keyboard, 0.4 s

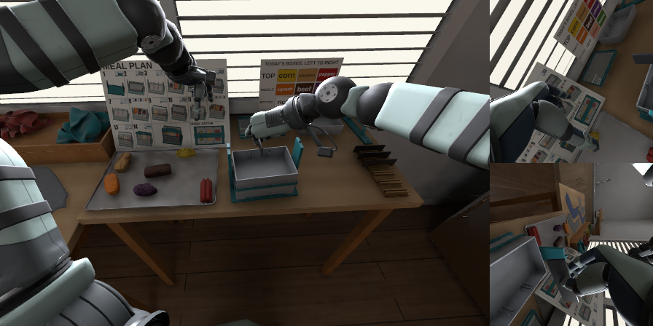R 33 320 389, -16 83 53, -98 -8 -18, 0, tips 12 32 104, 20 42 106, 4 44 105, -8 36 47. L -106 284 479, -1 100 -1, -26 -1 -97, 56, tips 12 8 104, 12 -86 105, 5 -37 62, -8 -34 55. Base. Head 21 46. Camera 514, 0 72 69, 100 0 0

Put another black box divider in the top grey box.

R> a4 f49 q1 L> x1
